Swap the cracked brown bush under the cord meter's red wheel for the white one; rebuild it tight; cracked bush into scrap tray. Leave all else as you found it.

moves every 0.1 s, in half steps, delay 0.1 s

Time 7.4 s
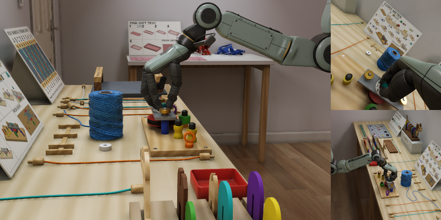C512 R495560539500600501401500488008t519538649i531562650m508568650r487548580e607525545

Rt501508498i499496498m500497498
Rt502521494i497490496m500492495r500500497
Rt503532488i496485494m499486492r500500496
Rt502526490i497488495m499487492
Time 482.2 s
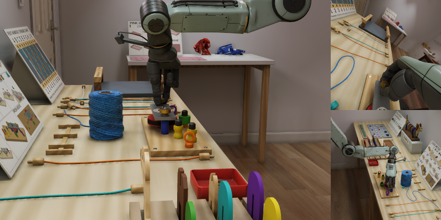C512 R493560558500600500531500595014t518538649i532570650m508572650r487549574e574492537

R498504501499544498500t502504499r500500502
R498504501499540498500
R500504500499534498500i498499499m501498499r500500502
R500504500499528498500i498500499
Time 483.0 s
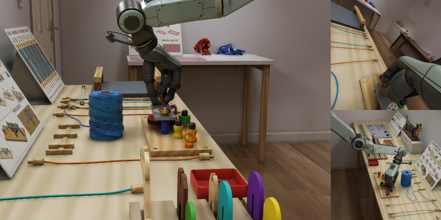C512 R494560558501600500571500570015t518538649i531572650m508572650r487549577e556478539

R500504500499510498500
Rt502508498r500500497
R500504500500502500500t502507498m500497499r500501497
Rt502506499i498499499m500498499r500501498
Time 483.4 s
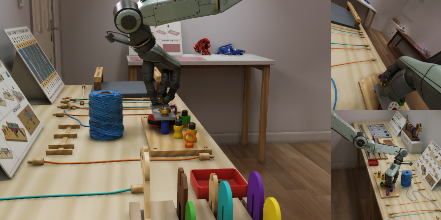C512 R493560558501600500576499565013t518539649i532570650m508571650r487549573e554475539

Rt501505499r499500500
Rt501505499i499497499r500499502
Rr500499503
Rt501504499
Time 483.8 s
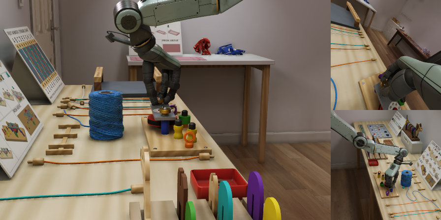C512 R493560558500600500577499564014t518539649i532571650m508572650r486549573e554475539

Rr500500502
hold
Rm500498500r500500502
Ri498500499m500499500
Ri499497499
Rm501498499
Rt501506499i499495499m501497499
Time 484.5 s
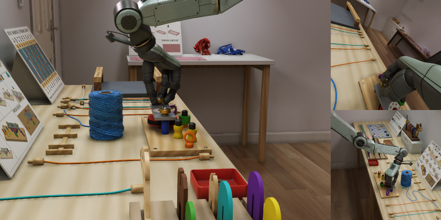C512 R493560558500600500577500564014t518538649i532571650m507572650r487549577e554475539

Rt502507499m500496499r500500498
Rt501506499i498499499m500497499
Ri498496499r500500498
hold
Rt501505499m500498500
Rr500500501
Rt501504499i499497499
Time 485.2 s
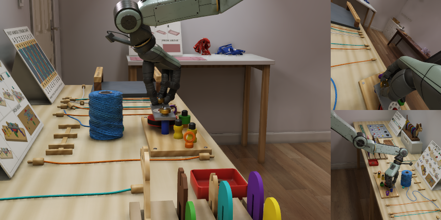C512 R493560558500600500577500564014t518538649i532570650m507572650r487549575e554475539

Rm501498499
Rr500500501
hold
Rr500500501
Ri498499499
hold
Ri499496499r500500501
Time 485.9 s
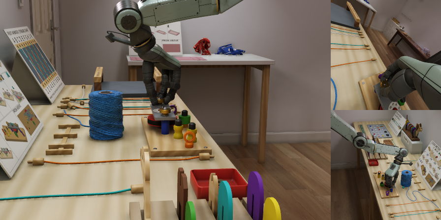C512 R493560558500600500577500564014t518539649i531572650m508572650r487549577e554475539

Rt502505499i499496500
Rt501503500i500498500m500499500
Rt500501500i499501500m499500500
Rt500499500i499502499m500501500
R501504502i499502499m500502499
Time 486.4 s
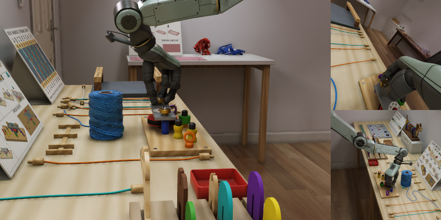C512 R493560558500600500577500564015t518538649i532572651m507573650r487549578e554475539

Rt501498500i499503500m501503500r500500501
Rt501497499i499504500m501504500
Rt501495499i499506500m501506500
Rt501494500i500507500m500508500r500499501
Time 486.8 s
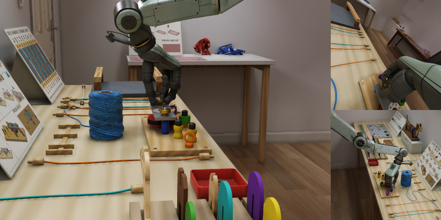C512 R494560558500600500577500564024t519534649i531577650m508577650r487549578e554475539

Rt501495500i500506500
Rm500504500
Rr500500501
hold
hold
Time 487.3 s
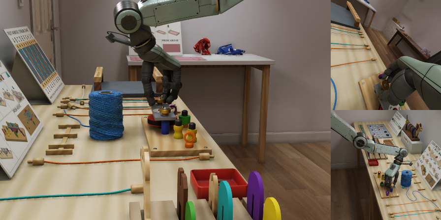C512 R494560558500600500577500564036t519529649i531584650m508584650r487548580e554475539

hold
hold
hold
hold
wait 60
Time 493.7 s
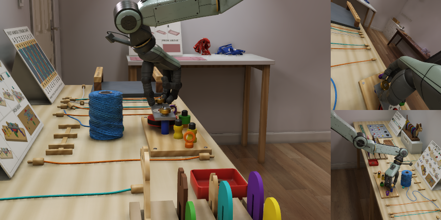C512 R493560558500600500577500564036t519529649i531584650m508584650r487548580e554475539

hold
hold
hold
hold
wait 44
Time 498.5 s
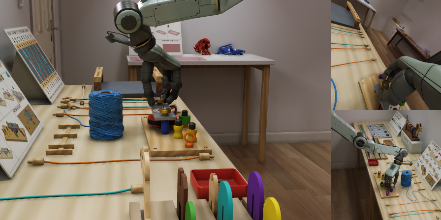C512 R494560558500600500577500564036t519529649i531584650m508584650r487548580e554475539

hold
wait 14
R500500500500486500500
R500500500500472500500
R501500498500458500500
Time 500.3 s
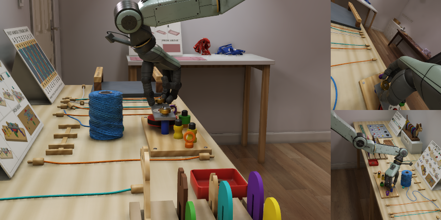C512 R493560558500600500576500565036t519529649i531584650m508584650r487548580e555477539

R501502498500444500500
R500502500500434500500
R500500500500430500500
R502500499502426501500
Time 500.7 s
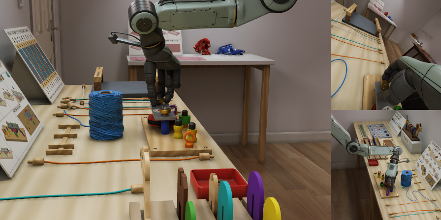C512 R493560558501600500547500588036t520529649i531584650m508584650r487548580e569488538

R502502501501420502500
R500502500501418502500
R500502500501420502500
R500502500501424502500
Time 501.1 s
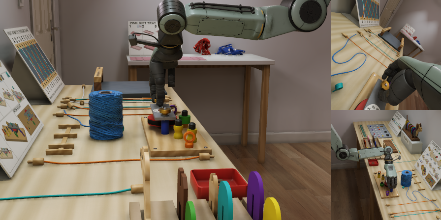C512 R493560558501600500490500599036t520529649i531584650m508584650r487548580e588499539

R501502502501428502500
R502502501501432502500
R502502501499438502500
R500502500499440502500
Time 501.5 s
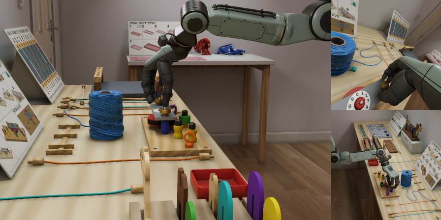C512 R493560558501600501432500574036t520529649i531584650m508584650r487548580e602504543

R500502500501442502500
R500502500501444502500
R500502500498446501500
R501502502498446501500
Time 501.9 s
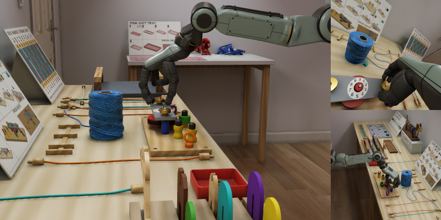C512 R493560558500600501407500537036t520529649i531584650m508584650r487548580e609506545

R499502502498446501500
R499502502498446501500
R500500500498446501500
R500500500498446501500
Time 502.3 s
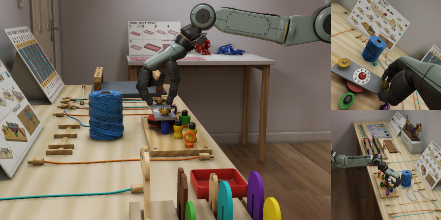C512 R493560558500600501400500496036t520529649i531584650m508583649r487548580e607506548

R498502501500444500500
R498502501500440500500
R501502502498440499500
R502504501498440499500
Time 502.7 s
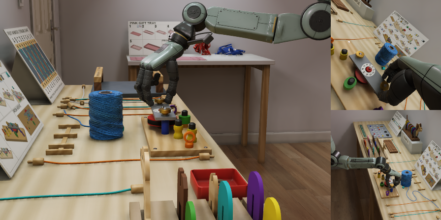C512 R493560558499600501412499453038t520528649i531587651m508584650r487548580e600504552

R502504501499444498500
R502502499499456498500
R500502500499470498500
R500502500499486498500
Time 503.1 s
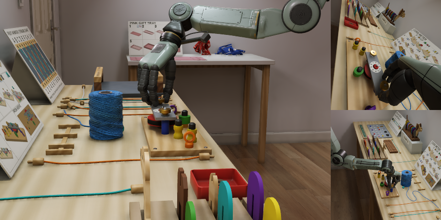C512 R493560558499600500438499422036t520529649i531584650m508584650r487548580e590499557

R500502500500496500500
hold
hold
hold
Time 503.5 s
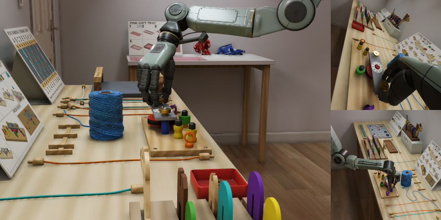C512 R493560558499600499443499418036t520529649i531584650m508584650r487548580e588498558

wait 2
Rt500501500i500499500
Rt500504500i500496500m500496500
Rt500508500i500492500m500493500
Rt499510500i500490500m500490500
Rt500505499i500497499m500498499r500500499
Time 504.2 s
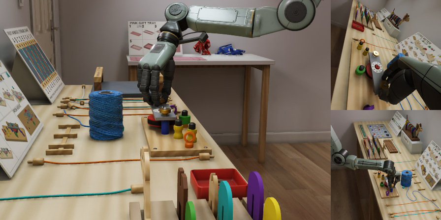C512 R493560558499600499443499418030t520532649i531581650m508580650r487548580e588498558

R500502500t501517495i499492497m500494497r500500497
Rt503529490i498487496m499488495r500500496
Rt504535487i497484495m499484494
Rt503532487i498486495r500500496
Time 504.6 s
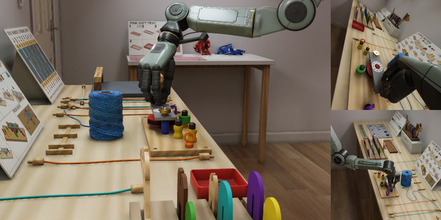C512 R493560558499600500443499418012t520540647i530572649m508571647r487548577e588498558

Ri498487495m500489495
Rr500500497
Rr500501497
Rr500501497
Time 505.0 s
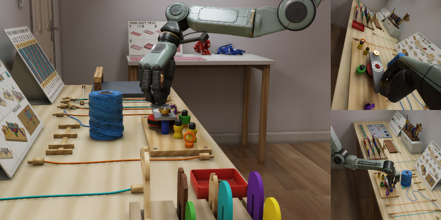C512 R493560558499600500443499418011t521541648i531571648m508571647r487548573e588498558

Rt503529488i498488496r500501497
R497502497500504500500t502528489m499490496r500501497
R497502497500510500500t502527489i498489496
R497502497500516500500t502526490i498490496m500491496r500501498
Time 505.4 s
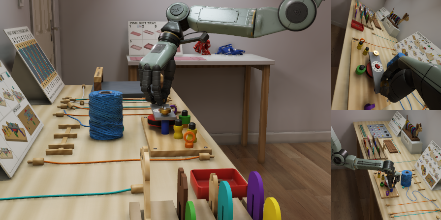C512 R493560558499600500441499419011t520541648i531571649m507571648r486550569e588498558

R497502497502524499500t503524491i498491497r500502499
R496502495502534499500i497490497m501492497
R496502495500542500500t503524492
R497500497500546500500t503523492
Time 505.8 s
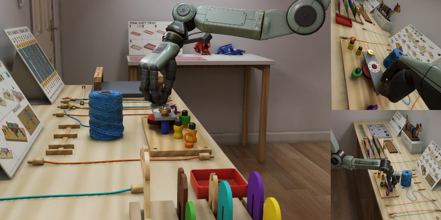C512 R493560558500600500425500434011t519541648i531571649m508570647r486552568e593501556

R497502497500548500500t503522492i498491497m500492497
R497502497500544500500t504520494i498492498m500493498
R498502499501536502500t504518495i498494498m500494498
R498502499501526502500t504515496m500494499
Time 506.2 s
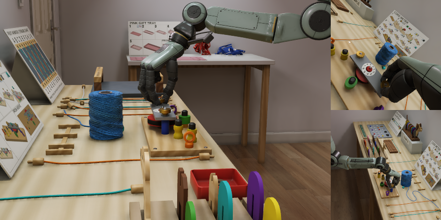C512 R493560558500600500407500462012t516540648i531570649m508571649r486552568e601504552

R496502499500520500500t504514497i498495499m500495499
R496502499500512500500t504511497i499497499m500496499
Rt504509498i499498500m500498499
Rt504507498i499499499
